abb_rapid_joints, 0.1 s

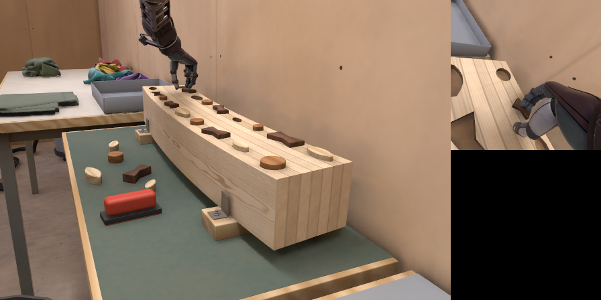R joints 72 52 -102 86 39 -48 76, 570 -283 932, 0 0 -100, 96 -26 0, 30, tips 13 18 104, 20 60 105, 5 61 105, -9 34 55, -18 33 50. Torso joints 789. Base. Camera -438 -1009 1126, 83 47 -31, 50 -87 1
MoveAbsJ [72.3,51.7,-101.5,85.9,39.3,-47.7,76.5], vmax, fine, tool0;
g_MoveTo 29.8;
Set_thumb [12.8,18.1,104.3];
Set_index [19.9,60.4,105.2];
Set_middle [4.9,60.7,104.9];
Set_ring [-8.8,34.3,55.4];
Set_little [-17.6,33.0,49.8];
Set_torso [788.9];
Set_base [0.0,0.0,0.0];

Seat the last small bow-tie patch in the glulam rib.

MoveAbsJ [73.6,57.0,-101.7,96.8,36.7,-52.9,80.4], vmax, fine, tool0;
g_MoveTo 67.6;
Set_thumb [12.8,-1.9,104.3];
Set_index [19.9,82.4,104.2];
Set_middle [4.9,79.7,104.9];
Set_ring [-8.8,34.3,55.5];
Set_little [-17.3,33.1,49.9];
Set_torso [789.7];
Set_base [0.0,-0.1,0.0];
